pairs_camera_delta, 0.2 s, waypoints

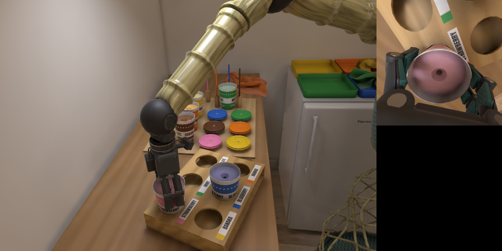R -50 180 764, 8 86 50, 30 46 -84, 83. Camera 1438, -8 -87 -49

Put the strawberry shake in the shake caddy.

position x=+0 y=+0 z=+3 rotation rx=+0.0 ry=-0.2 rz=-0.1 grip=-4
